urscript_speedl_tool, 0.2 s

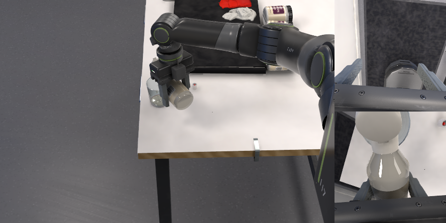R -9 1001 1166, 9 99 -13, 84 0 54, 57. L -263 1014 294, 0 100 0, 0 0 100, 110. Camera 1081, -2 67 74, 100 3 0

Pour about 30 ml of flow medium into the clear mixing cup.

speedl(in_tool([0.000, 0.000, 0.000, 0.01, -0.02, 0.00]), a=5) # right
rq_move(133) # right
speedl(in_tool([0.000, 0.000, 0.000, 0.00, 0.00, 0.00]), a=5) # left
rq_move(0) # left
